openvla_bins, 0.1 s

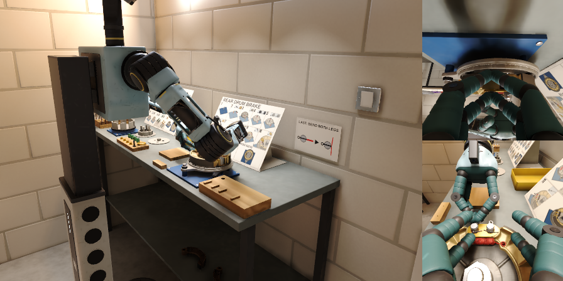R -21 7 1404, -55 20 81, 79 -18 59, 54, tips 19 -35 131, 19 35 131, -19 35 132, -19 -34 131. L -77 32 1435, 46 79 -40, 79 -17 58, 0, tips 19 4 131, 19 -7 132, -19 -7 131, -19 4 130. Base. Camera 527, 0 -96 -29

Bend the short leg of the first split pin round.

127 128 129 128 128 128 122 128 128 128 128 128 128 128 128 128 128 128 128 128 128 128 128 128 128 1 128 128 128 128 128 128 128 128 128 128 128 128 128 128 128
